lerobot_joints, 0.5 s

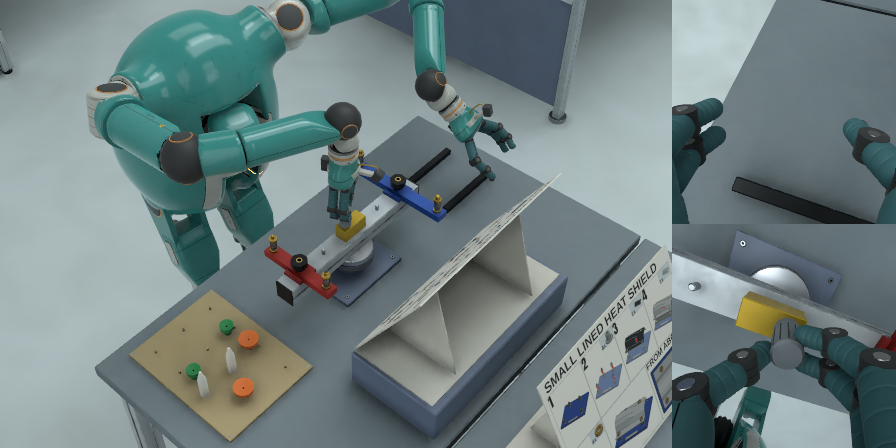R joints 115 35 -81 81 -73 89 -49, 477 10 191, 0 0 -100, 48 -87 0, 14, tips 0 -15 144, 12 16 146, -12 15 146. L joints 67 92 -69 119 -143 59 -3, 541 429 100, 70 26 -67, 35 -94 -1, 90, tips 0 54 146, 12 -53 147, -12 -53 146. Torso joints 469. Base. Camera 1474 -882 1560, -52 45 -73, 68 74 -3
{"right_j1.pos": 114.9, "right_j2.pos": 35.0, "right_j3.pos": -80.9, "right_j4.pos": 81.4, "right_j5.pos": -72.7, "right_j6.pos": 88.9, "right_j7.pos": -48.7, "right_grip.pos": 11, "right_thumb_x.pos": 0.0, "right_thumb_y.pos": -15.4, "right_thumb_z.pos": 144.5, "right_index_x.pos": 11.5, "right_index_y.pos": 15.8, "right_index_z.pos": 146.0, "right_middle_x.pos": -11.5, "right_middle_y.pos": 14.7, "right_middle_z.pos": 145.7, "left_j1.pos": 67.3, "left_j2.pos": 92.4, "left_j3.pos": -69.1, "left_j4.pos": 118.7, "left_j5.pos": -142.6, "left_j6.pos": 58.8, "left_j7.pos": -3.4, "left_grip.pos": 71, "left_thumb_x.pos": 0.0, "left_thumb_y.pos": 54.2, "left_thumb_z.pos": 145.7, "left_index_x.pos": 11.5, "left_index_y.pos": -52.8, "left_index_z.pos": 146.6, "left_middle_x.pos": -11.5, "left_middle_y.pos": -52.7, "left_middle_z.pos": 146.4, "t1.pos": 469.3, "forward.pos": 0.0, "left.pos": 0.0, "turn_left.pos": 0.0}

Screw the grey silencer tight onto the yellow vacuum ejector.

{"right_j1.pos": 118.3, "right_j2.pos": 35.4, "right_j3.pos": -86.5, "right_j4.pos": 80.9, "right_j5.pos": -68.5, "right_j6.pos": 85.3, "right_j7.pos": 9.1, "right_grip.pos": 0, "right_thumb_x.pos": 0.0, "right_thumb_y.pos": 19.4, "right_thumb_z.pos": 121.7, "right_index_x.pos": 11.5, "right_index_y.pos": -14.1, "right_index_z.pos": 131.1, "right_middle_x.pos": -11.5, "right_middle_y.pos": -12.1, "right_middle_z.pos": 131.8, "left_j1.pos": 67.2, "left_j2.pos": 92.2, "left_j3.pos": -69.2, "left_j4.pos": 118.7, "left_j5.pos": -142.7, "left_j6.pos": 58.9, "left_j7.pos": -3.4, "left_grip.pos": 71, "left_thumb_x.pos": 0.0, "left_thumb_y.pos": 54.5, "left_thumb_z.pos": 145.7, "left_index_x.pos": 11.5, "left_index_y.pos": -53.2, "left_index_z.pos": 146.5, "left_middle_x.pos": -11.5, "left_middle_y.pos": -52.5, "left_middle_z.pos": 147.0, "t1.pos": 469.7, "forward.pos": 0.0, "left.pos": -0.1, "turn_left.pos": 0.0}
